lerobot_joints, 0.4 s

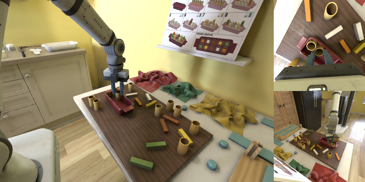R joints -27 20 113 0 47 -23, 479 214 71, 0 0 -100, 77 -64 0, 30. Torso joints 405. Camera 285 -316 404, 43 75 -51, 87 -49 1
{"j1.pos": -27.0, "j2.pos": 20.0, "j3.pos": 112.8, "j4.pos": 0.2, "j5.pos": 47.1, "j6.pos": -23.3, "grip.pos": 27, "t1.pos": 405.0}

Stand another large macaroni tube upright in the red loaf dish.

{"j1.pos": -27.0, "j2.pos": 20.0, "j3.pos": 112.7, "j4.pos": 0.2, "j5.pos": 47.2, "j6.pos": -23.3, "grip.pos": 41, "t1.pos": 405.0}
